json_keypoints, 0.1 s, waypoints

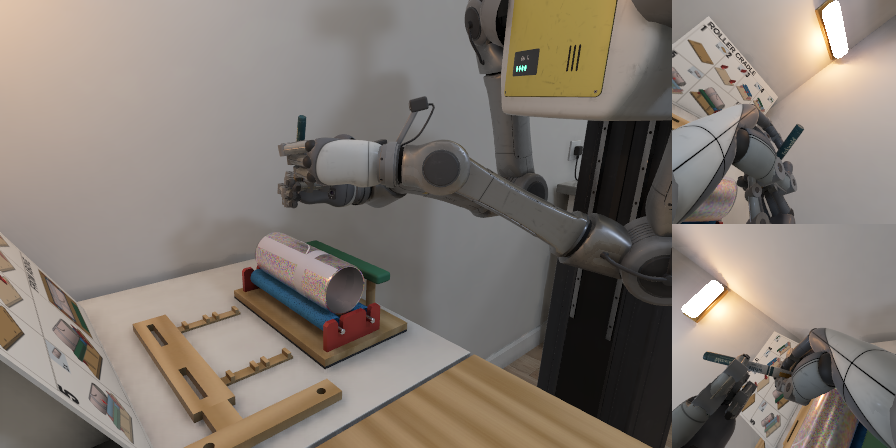R 514 -82 204, 52 85 4, 85 -53 4, 0, tips 19 49 131, 25 58 135, 6 55 133, -11 54 131. L 511 -82 271, 39 -92 0, -92 -39 1, 10, tips 17 -33 122, 18 -70 123, 7 -48 72, -11 -46 64. Base. Camera 635 615 351, -25 -93 -28, -97 26 1
{"right": {"points": [450.9, -183.6, 198.9, 505.3, -76.4, 203.7, 522.3, -86.9, 204.5], "thumb": [18.6, 49.2, 131.1], "index": [24.7, 58.1, 134.8], "middle": [5.8, 54.7, 133.4], "ring": [-10.9, 54.1, 131.4]}, "left": {"points": [463.9, 28.2, 270.6, 497.6, -87.9, 270.7, 524.8, -76.2, 270.5], "thumb": [16.8, -33.0, 122.4], "index": [18.1, -70.0, 123.4], "middle": [6.9, -47.5, 71.9], "ring": [-10.7, -45.6, 63.6]}, "base": [0.0, 0.0, 0.000]}

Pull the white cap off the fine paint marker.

{"right": {"points": [450.6, -183.7, 199.3, 505.1, -76.5, 204.2, 522.1, -87.0, 205.0], "thumb": [18.1, 54.8, 128.8], "index": [23.1, 51.2, 132.3], "middle": [6.1, 54.7, 133.1], "ring": [-10.9, 54.4, 131.4]}, "left": {"points": [463.9, 27.5, 270.5, 494.5, -89.9, 270.6, 527.8, -75.7, 270.4], "thumb": [16.3, -27.6, 122.4], "index": [17.6, -73.1, 123.4], "middle": [6.9, -47.5, 78.5], "ring": [-10.7, -44.0, 69.5]}, "base": [0.6, 0.0, -0.001]}
